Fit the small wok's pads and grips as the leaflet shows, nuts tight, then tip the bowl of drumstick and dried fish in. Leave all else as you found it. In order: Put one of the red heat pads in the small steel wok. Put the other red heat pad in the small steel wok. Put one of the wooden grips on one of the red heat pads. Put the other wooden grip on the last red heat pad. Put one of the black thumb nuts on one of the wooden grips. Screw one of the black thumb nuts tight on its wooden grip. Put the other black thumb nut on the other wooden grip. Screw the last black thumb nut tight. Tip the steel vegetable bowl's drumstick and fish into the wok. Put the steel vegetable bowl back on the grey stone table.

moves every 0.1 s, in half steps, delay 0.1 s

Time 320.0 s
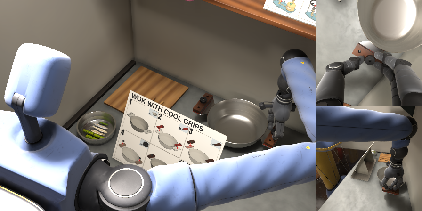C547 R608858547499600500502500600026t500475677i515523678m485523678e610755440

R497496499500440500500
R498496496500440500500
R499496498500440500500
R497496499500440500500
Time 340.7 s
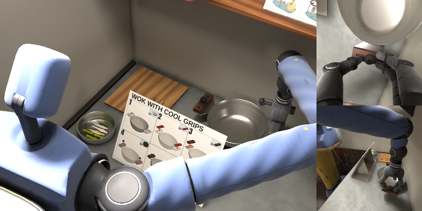C547 R609858547499600501528500596036t500470677i515528678m485529679e608738443

R497496499501430497500
R497496499501430497500e496488509
R499496498500428500500
R500496500500428500500
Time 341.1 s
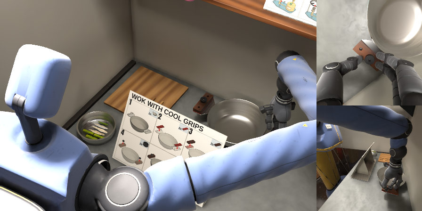C547 R609858547500600501474499596036t500470677i515528678m485529679e608735444

R500496500500430500500
R498496501500430500500
R497498499500428500500
R497496499499428498500
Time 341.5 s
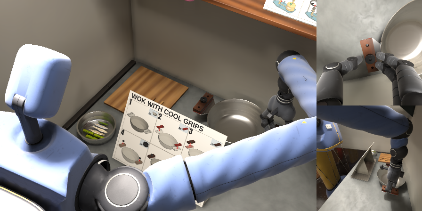C547 R609858547499600500427499568036t500470677i515528678m485529679e607733445

R497494499499428498500
R497496499500428500500e494484510
R497496499502430499500
R497496499502430499500e498502505
